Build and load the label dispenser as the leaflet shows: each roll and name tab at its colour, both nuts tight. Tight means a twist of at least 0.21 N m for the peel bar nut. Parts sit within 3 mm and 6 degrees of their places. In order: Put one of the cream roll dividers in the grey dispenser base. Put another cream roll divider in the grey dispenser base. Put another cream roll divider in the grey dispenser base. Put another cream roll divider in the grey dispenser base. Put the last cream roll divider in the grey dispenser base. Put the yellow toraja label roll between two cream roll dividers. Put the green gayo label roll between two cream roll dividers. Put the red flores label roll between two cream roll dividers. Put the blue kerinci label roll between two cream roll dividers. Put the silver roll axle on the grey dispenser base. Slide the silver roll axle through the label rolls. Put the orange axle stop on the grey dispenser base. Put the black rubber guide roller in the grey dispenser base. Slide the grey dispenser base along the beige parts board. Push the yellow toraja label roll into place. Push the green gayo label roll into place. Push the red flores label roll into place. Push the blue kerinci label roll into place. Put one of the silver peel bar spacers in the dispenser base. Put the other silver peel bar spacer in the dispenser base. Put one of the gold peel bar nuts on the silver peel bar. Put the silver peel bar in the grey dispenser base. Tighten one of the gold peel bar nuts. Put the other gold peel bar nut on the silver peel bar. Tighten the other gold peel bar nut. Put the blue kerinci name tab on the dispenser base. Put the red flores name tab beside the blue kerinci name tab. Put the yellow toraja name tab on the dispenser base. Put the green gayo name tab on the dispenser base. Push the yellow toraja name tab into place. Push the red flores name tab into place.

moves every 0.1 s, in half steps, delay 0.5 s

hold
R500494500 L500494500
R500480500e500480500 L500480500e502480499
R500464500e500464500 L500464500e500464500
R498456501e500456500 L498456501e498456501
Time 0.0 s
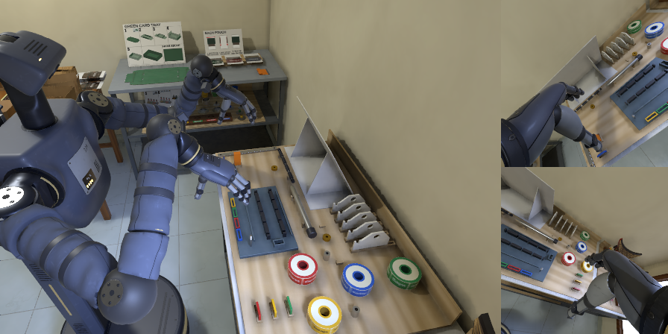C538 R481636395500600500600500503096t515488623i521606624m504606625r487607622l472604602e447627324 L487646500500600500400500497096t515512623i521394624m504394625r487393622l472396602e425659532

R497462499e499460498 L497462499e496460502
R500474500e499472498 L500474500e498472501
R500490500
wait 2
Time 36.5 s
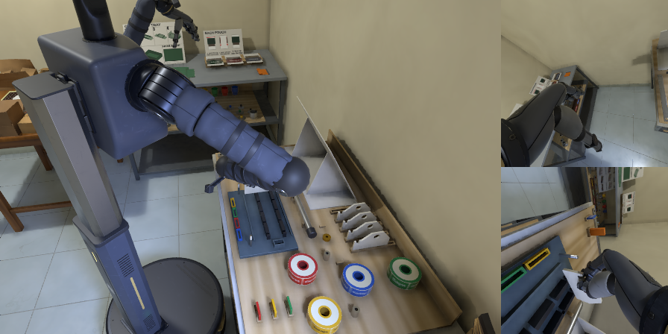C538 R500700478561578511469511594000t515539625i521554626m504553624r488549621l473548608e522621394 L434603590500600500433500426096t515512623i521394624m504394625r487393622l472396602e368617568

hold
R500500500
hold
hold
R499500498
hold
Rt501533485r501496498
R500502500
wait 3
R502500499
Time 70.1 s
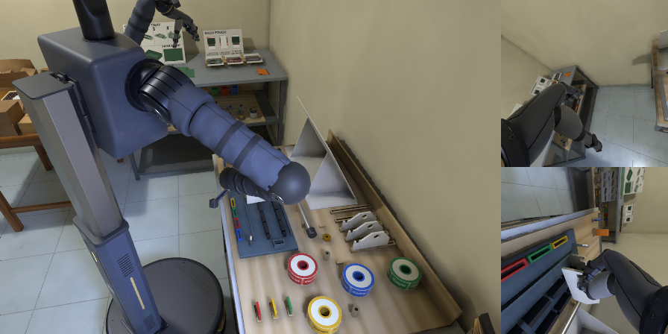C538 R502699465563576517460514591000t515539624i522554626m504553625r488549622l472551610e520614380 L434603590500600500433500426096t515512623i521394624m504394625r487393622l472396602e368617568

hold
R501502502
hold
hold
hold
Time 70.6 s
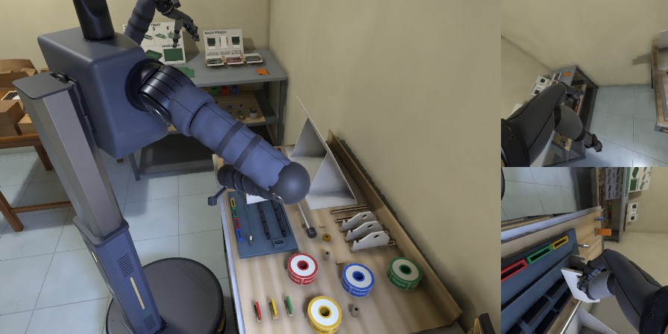C538 R502699465565575514461517591000t515538624i522554626m504552625r488550622l472551610e520615382 L434603590500600500433500426096t515512623i521394624m504394625r487393622l472396602e368617568

Rt498531485m500496498
hold
hold
R500500500
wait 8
R500500500500502500500
R501500502500504500500t499531485
R501502502500506500500
R501500502500506500500
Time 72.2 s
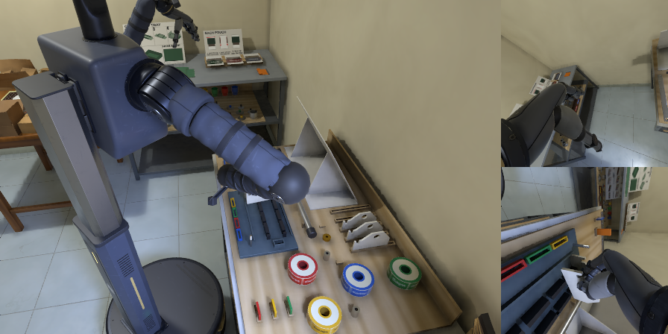C538 R502699466565575514461517591000t515538624i522554626m504553625r488550622l472551610e520616382 L434603590500600500433500426096t515512623i521394624m504394625r487393622l472396602e368617568

R499500503500504500500
R499500503500504500500
R500500500
R500500500500502500500
R500500500500502500500
hold
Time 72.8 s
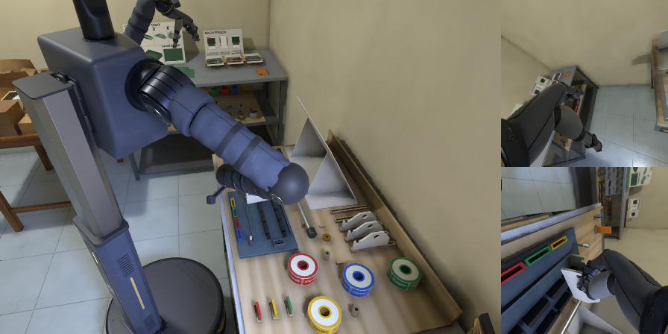C538 R502700466565575511465517592000t516538624i522554626m504553625r488550622l472551610e519617383 L434603590500600500433500426096t515512623i521394624m504394625r487393622l472396602e368617568

R500502500500502500500
hold
R501500502500502500500
hold
R501500502498502501500
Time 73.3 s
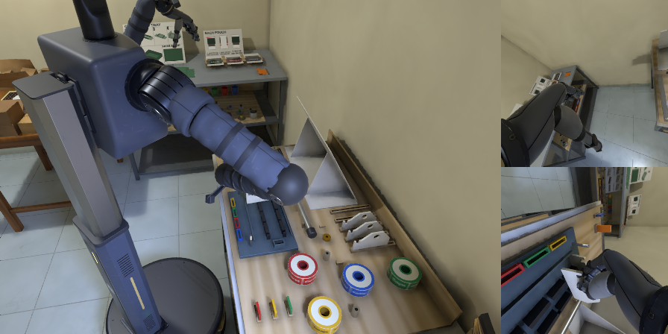C538 R502700466565575509467517593000t516538624i522554626m504553625r488550622l472551610e519618383 L434603590500600500433500426096t515512623i521394624m504394625r487393622l472396602e368617568

hold
R500502500500502500500
hold
R500500500501504502500
hold
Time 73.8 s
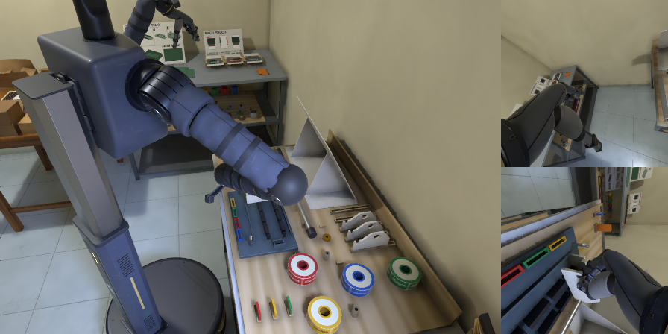C538 R502700466566575508469517593000t516538624i522554626m504553625r488550622l472551610e519618383 L434603590500600500433500426096t515512623i521394624m504394625r487393622l472396602e368617568

hold
Rt500531485i497480490
R500500500
R500502500
hold
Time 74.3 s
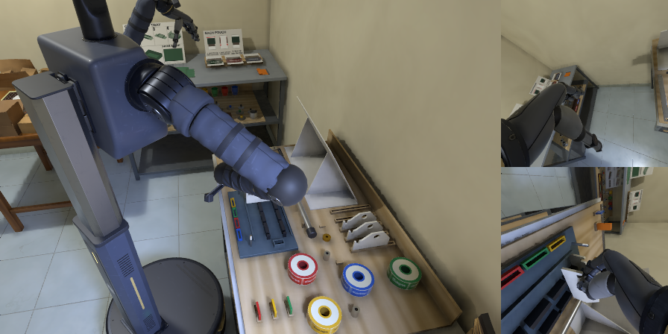C538 R502700466566575507471517594000t516538624i522554626m504553625r488550622l472551610e519619384 L434603590500600500433500426096t515512623i521394624m504394625r487393622l472396602e368617568

R500500500
hold
hold
hold
hold
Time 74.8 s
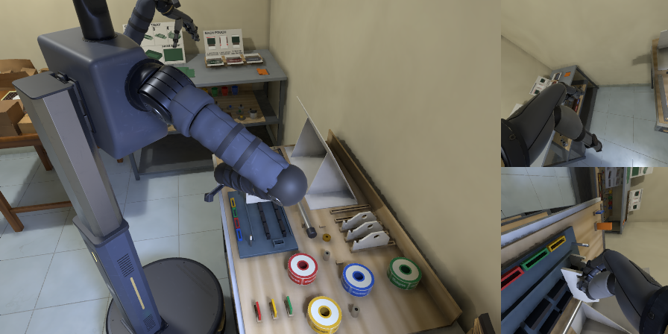C538 R502700466565575506471517594000t516538624i523554626m504553625r488550622l472551610e519619384 L434603590500600500433500426096t515512623i521394624m504394625r487393622l472396602e368617568

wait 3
R499500498502500499500
R499502498504500498500
R500502496506498500500
R500502494509498501500
R500502494509498501500
R500502496508500499500
R503504497506500500500
R502506499
R501506502502500499500
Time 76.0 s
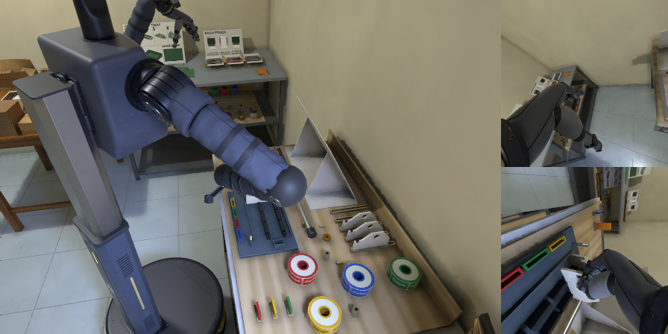C538 R502700466566575509471515594000t516538624i523554626m504553625r488550622l472551610e518619383 L434603590500600500433500426096t515512623i521394624m504394625r487393622l472396602e368617568

R499506503
R500506500
R500506500
R500506500
R498506501
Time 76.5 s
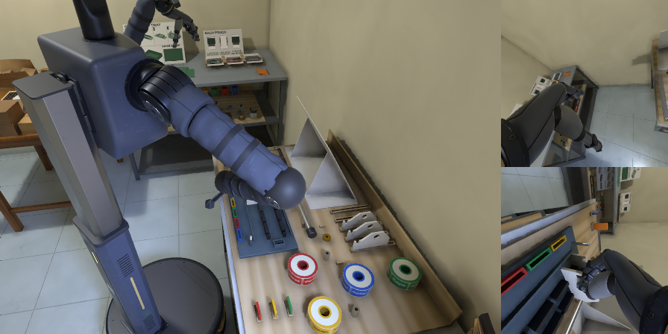C538 R502701465565574514470509595000t516538624i523554626m504553625r488550622l472551610e518618381 L434603590500600500433500426096t515512623i521394624m504394625r487393622l472396602e368617568

R497506499
R499506498
R500506500
R500506500
R500508500t501531485r501493496
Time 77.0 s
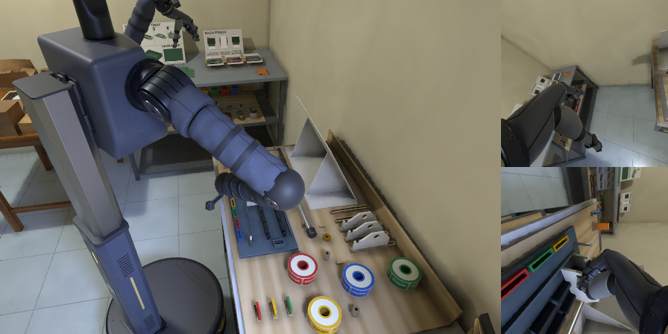C538 R502703465566574514470509595000t516538624i523554626m504553625r488550622l472551610e517619381 L434603590500600500433500426096t515512623i521394624m504394625r487393622l472396602e368617568

R499510498
R500498500
R500498500
hold
hold
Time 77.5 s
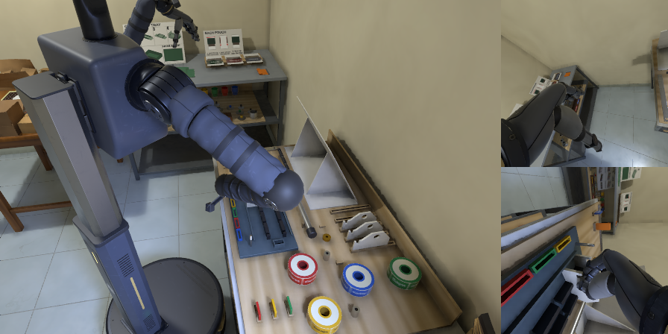C538 R502705465566574514470508595000t516538624i523554626m504553625r488550622l472551610e517620381 L434603590500600500433500426096t515512623i521394624m504394625r487393622l472396602e368617568

hold
hold
hold
R499500498
R499500498
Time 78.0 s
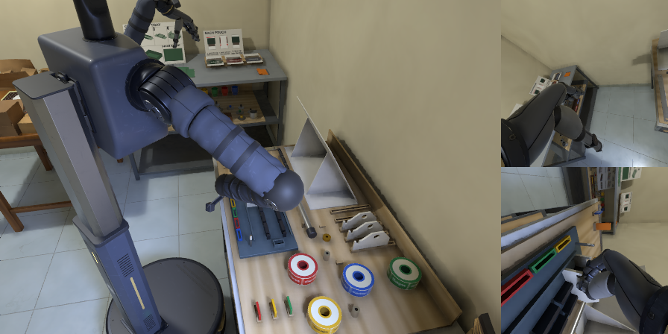C538 R502705465565574514470508595000t516538624i523554625m504552625r488550621l472551610e517620381 L434603590500600500433500426096t515512623i521394624m504394625r487393622l472396602e368617568

hold
hold
Rt500523490i497485493m500498499r500495497
Rt500507498i499496499m500499500r500499499
Rt500499500i501501500m500501500r500501500l500501500
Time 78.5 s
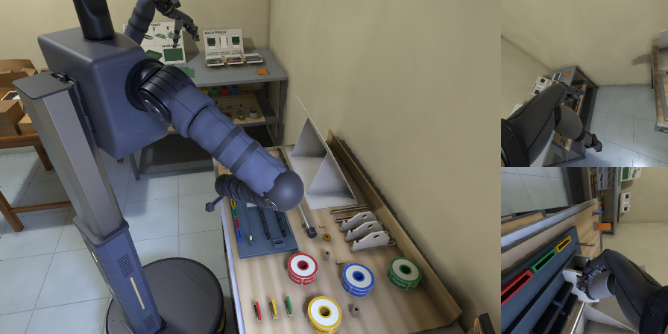C538 R502705465566574514470508595000t516538624i523554626m504552625r488550621l472551610e517620381 L434603590500600500433500426096t515512623i521394624m504394625r487393622l472396602e368617568

Rt500498500i501502500m500502500r500502500l500503500
Rt500497500i501503500m500504500r500503500l500504500
Rt500496500i500504500m500505500r501505500l500505500
Rt499494499i499507499m500507500r501508500l500511500
Rt499496500i499505499r500509500l500508500
Rt499498500i499503500m500504500r499507500l500506500
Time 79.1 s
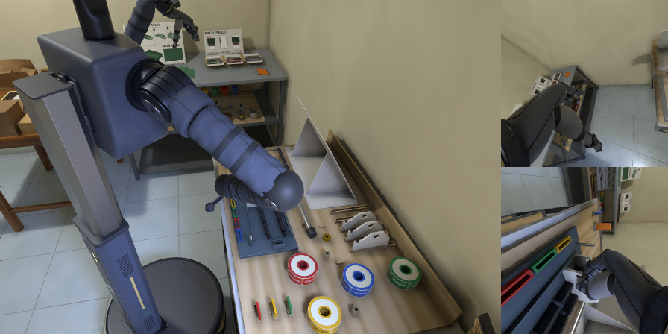C538 R502705465565574514470508595003t516536625i523556626m504553625r488551621l472552610e517620381 L434603590500600500433500426096t515512623i521394624m504394625r487393622l472396602e368617568

Rl500503500
Ri499500500
hold
hold
hold
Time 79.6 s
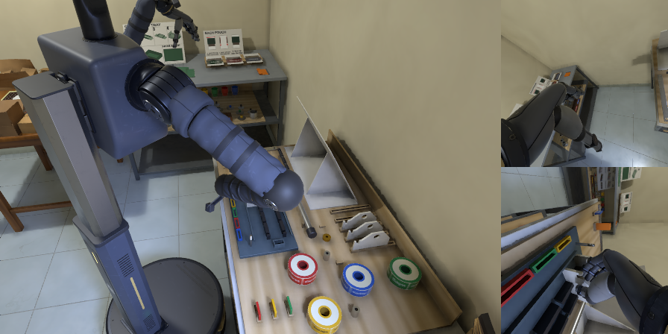C538 R502705465566574514470508595016t515530624i522563625m504561625r488561621l472563610e517620381 L434603590500600500433500426096t515512623i521394624m504394625r487393622l472396602e368617568

R493492499
R486482497
R479468496
R480456493
R495446487
R517444478
R542460472
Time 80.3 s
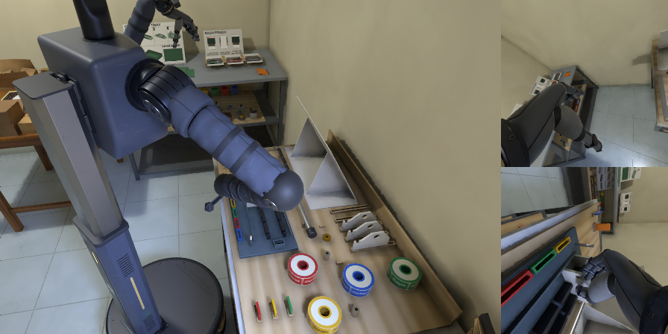C538 R501704465566574514470508595017t515530624i521563625m504563625r488563621l472565610e517620381 L434603590500600500433500426096t515512623i521394624m504394625r487393622l472396602e368617568

R565480469501500502500
R577492466
R583496464
R584498463499500503500
R585498461
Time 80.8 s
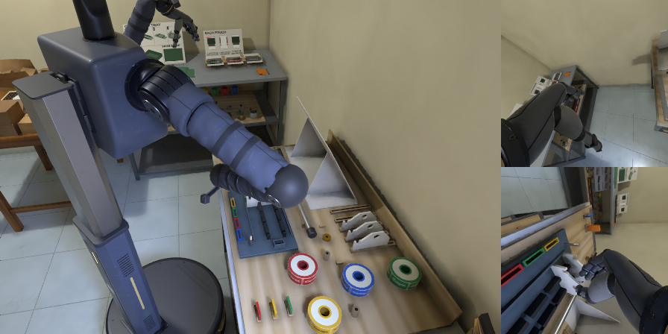C538 R501691461565574514470508595017t515530624i521563625m504563625r488563621l472565610e518613377 L434603590500600500433500426096t515512623i521394624m504394625r487393622l472396602e368617568

R584498461
R583500460
R584502463501500502500
R584506468
R584512474
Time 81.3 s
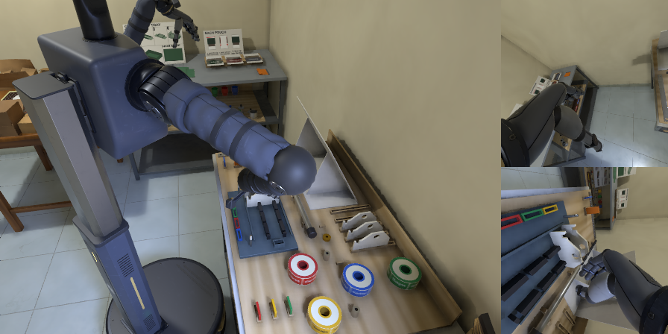C538 R522689452564575514470508595017t515530624i521563625m504563625r488563621l472565610e518596368 L434603590500600500433500426096t515512623i521394624m504394625r487393622l472396602e368617568

R582518479
R578518485
R572516486
R569514485e511514517
R567512485
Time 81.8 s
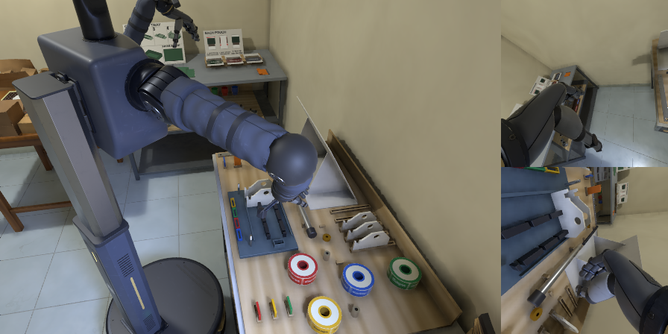C538 R545690442563576514470508595017t515530624i521563625m504563625r488563621l472565610e517587365 L434603590500600500433500426096t515512623i521394624m504394625r487393622l472396602e368617568

R568510487
R556512488
R542506491e515504522
R522504495
hold
